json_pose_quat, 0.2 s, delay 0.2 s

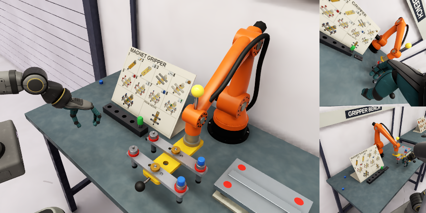R 415 -227 232, 2 -4 -100, 97 -23 3, 38, tips 13 14 104, 18 64 106, 3 65 105. Base. Camera 290 -903 782, 42 69 -60, 86 -51 1
{"arm": {"position": [0.415, -0.227, 0.232], "rotation": [0.020, 0.786, 0.618, -0.005], "gripper": 0.038, "thumb": [0.013, 0.014, 0.104], "index": [0.018, 0.064, 0.106], "middle": [0.003, 0.065, 0.105]}, "base": [0.000, 0.000, 0.000]}

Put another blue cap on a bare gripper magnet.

{"arm": {"position": [0.415, -0.226, 0.232], "rotation": [0.021, 0.786, 0.618, -0.005], "thumb": [0.013, 0.015, 0.104]}, "base": [-0.041, 0.116, -0.006]}
